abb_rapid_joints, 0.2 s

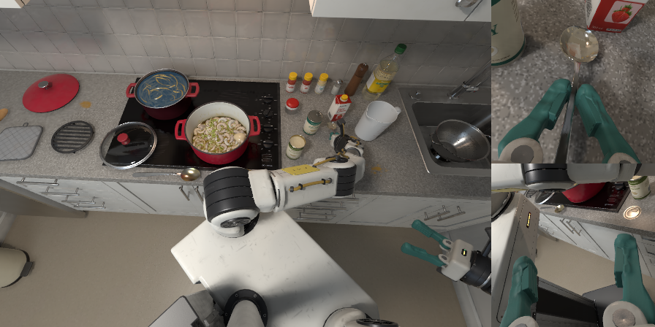R joints 44 22 17 129 -132 -85 -133, 321 -142 1252, -11 94 -32, 95 0 -32, 72. L joints -30 99 -45 50 -19 24 -76, 656 203 952, 55 56 -62, 71 -70 0, 5. Torso joints 883. Camera -13 47 1765, 31 35 -89, 74 -67 0
T_ROB_R: MoveAbsJ [43.7,22.4,17.2,129.3,-131.8,-84.6,-132.8], vmax, fine, tool0;
T_ROB_R: g_MoveTo 72.0;
T_ROB_L: MoveAbsJ [-30.5,99.4,-44.5,50.0,-19.0,24.0,-76.3], vmax, fine, tool0;
T_ROB_L: g_MoveTo 5.0;
Set_torso [882.7];

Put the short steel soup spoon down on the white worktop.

T_ROB_R: MoveAbsJ [43.6,22.5,17.2,129.2,-131.9,-84.7,-132.8], vmax, fine, tool0;
T_ROB_L: MoveAbsJ [-28.7,103.4,-45.1,45.0,-19.1,24.7,-74.8], vmax, fine, tool0;
T_ROB_L: g_MoveTo 0.1;
